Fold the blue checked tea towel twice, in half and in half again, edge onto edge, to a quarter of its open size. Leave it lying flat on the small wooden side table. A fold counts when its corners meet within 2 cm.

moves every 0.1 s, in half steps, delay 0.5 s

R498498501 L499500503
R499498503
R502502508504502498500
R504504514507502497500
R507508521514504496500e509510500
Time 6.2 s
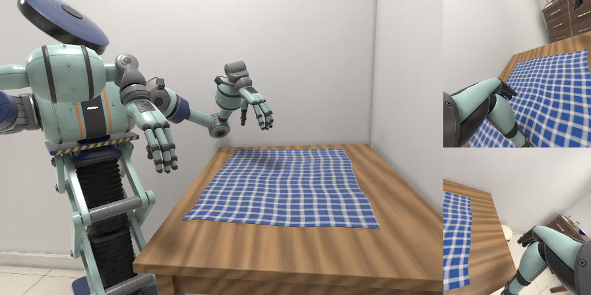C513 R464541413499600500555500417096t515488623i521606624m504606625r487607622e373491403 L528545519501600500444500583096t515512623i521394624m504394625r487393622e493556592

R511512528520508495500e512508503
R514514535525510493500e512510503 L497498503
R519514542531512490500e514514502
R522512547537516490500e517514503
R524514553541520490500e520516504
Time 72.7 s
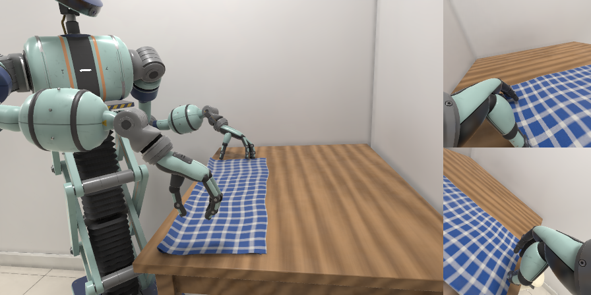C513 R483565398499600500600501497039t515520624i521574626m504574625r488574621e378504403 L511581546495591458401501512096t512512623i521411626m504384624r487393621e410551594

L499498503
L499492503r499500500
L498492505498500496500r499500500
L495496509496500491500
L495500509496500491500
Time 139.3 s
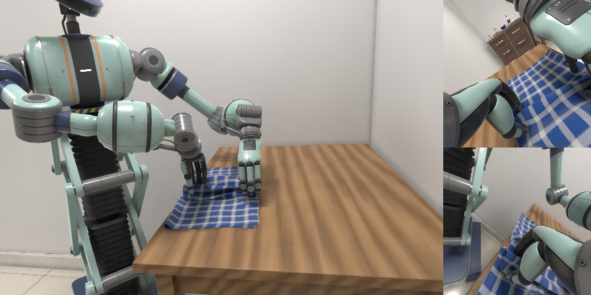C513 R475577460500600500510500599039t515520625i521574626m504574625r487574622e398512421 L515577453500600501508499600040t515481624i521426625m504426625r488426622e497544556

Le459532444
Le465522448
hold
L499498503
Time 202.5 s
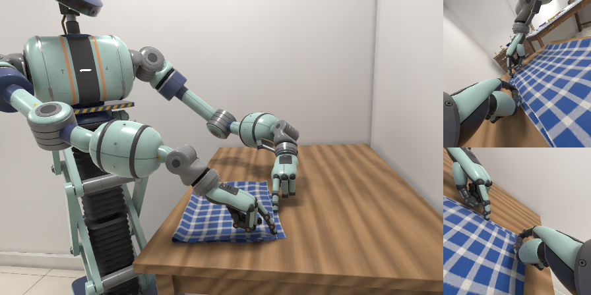C513 R509585402510599498597490478000t533578594i528609622m505540564r490538559e402518428 L537587443496598480519521596000t532422594i529390621m506460564r490463558e497545542

R487494501
R487496501 Li499503502
R487494501
R486494502i499499500
L497506503i499504501
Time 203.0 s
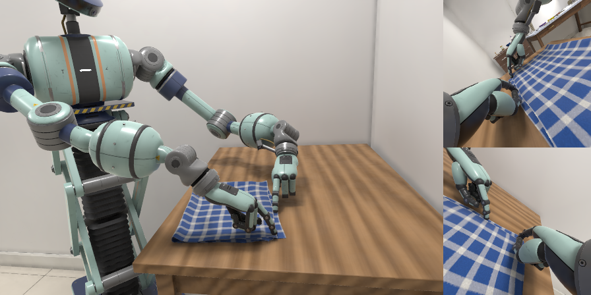C513 R509585402510599498597490478000t533578594i528610622m505540564r490538559e402518428 L537587443496598479520521596000t532422594i529390621m506460564r490463558e497545542

hold
R488494508
L497504503
Ri500499500
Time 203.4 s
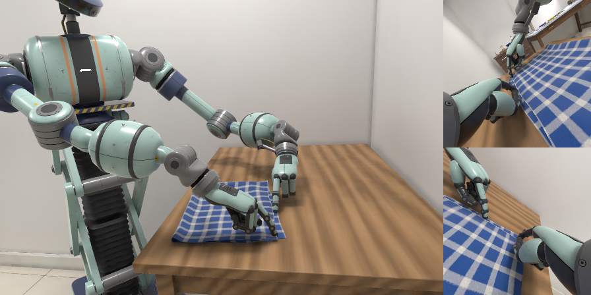C513 R508585401510599498597490478000t533578594i528610622m505540564r490538559e402518429 L537587443496598479520521596000t532422594i529390622m506460564r490463558e497545542

R487490506
R479478503498502501500
R471470498497504499500
R459472492 Li499505501
R450480492
R447488491i500501500
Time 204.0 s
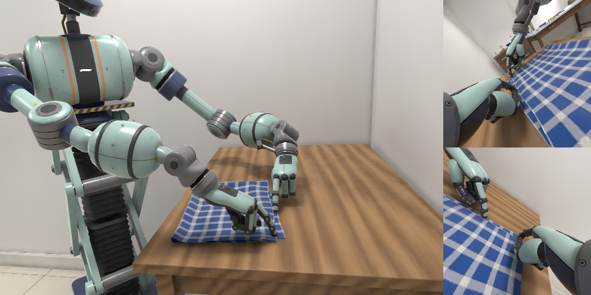C513 R508585400510599498597490478000t533578594i528610621m505540564r490538559e402518428 L537587443496598480519521596000t532422594i528390621m506460564r490463558e497545542

R452496491
R464502493 L500506504i500504502
R475504498e497500497
R486502502 Li500505502
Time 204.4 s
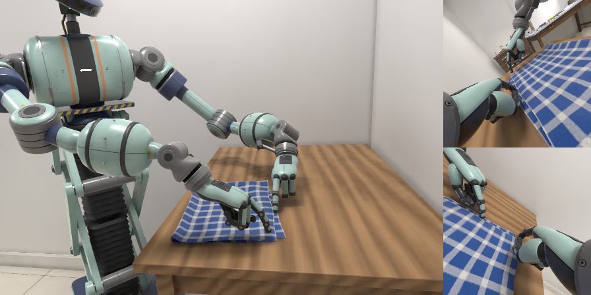C513 R504581398510599497597489476000t533578594i529609621m505540564r490538559e395518420 L537587443496598480520521596000t532422594i528390621m506460564r490463558e497545542

L497504503
hold
hold
hold
